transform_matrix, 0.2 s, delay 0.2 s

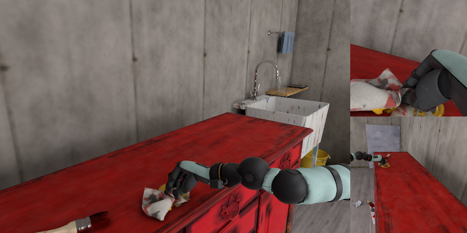R 536 459 967, 50 38 -78, 86 -12 50, 0, tips 13 39 125, 21 51 126, 5 53 126, -10 44 120, -28 48 109. Base. Camera 85 899 1360, 67 -69 -27, -72 -69 -1
matrix: -0.093 0.860 0.502 0.536 0.916 -0.123 0.381 0.459 0.390 0.496 -0.776 0.967; gripper: 0.000; thumb: 0.013 0.039 0.125; index: 0.021 0.051 0.126; middle: 0.005 0.053 0.126; ring: -0.010 0.044 0.120; little: -0.028 0.048 0.109
base: 0.000 0.000 0.000

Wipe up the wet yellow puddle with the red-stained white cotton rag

matrix: -0.072 0.857 0.511 0.556 0.919 -0.143 0.369 0.465 0.389 0.495 -0.777 0.965; thumb: 0.021 0.084 0.097; index: 0.019 0.025 0.112; middle: 0.005 0.038 0.118; ring: -0.010 0.042 0.119; little: -0.029 0.048 0.109
